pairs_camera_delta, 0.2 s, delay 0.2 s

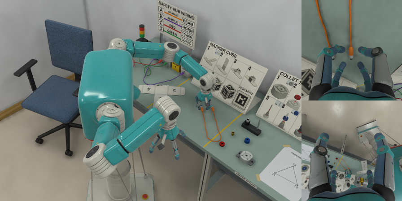R 66 165 1278, 4 64 77, -46 -67 58, 126, tips 0 -73 123, 72 0 123, 0 72 123, -72 0 123. L 311 29 1955, 0 66 75, -68 55 -48, 46, tips 0 30 123, 30 0 123, 0 -30 123, -30 0 123. Base. Camera 1403, 0 -73 -68

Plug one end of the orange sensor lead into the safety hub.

R: position x=+0 y=+0 z=+0 ring ring_x=+0 ring_y=+0 ring_z=+0 | L: position x=+2 y=+19 z=+27 rotation rx=+0.0 ry=-0.4 rz=-0.3 grip=-10 thumb thumb_x=+0 thumb_y=-5 thumb_z=+0 index index_x=-5 index_y=+0 index_z=+0 middle middle_x=+0 middle_y=+5 middle_z=+0 ring ring_x=+6 ring_y=+0 ring_z=+0 | base forward=+0 left=+0 turn_left=+0.0
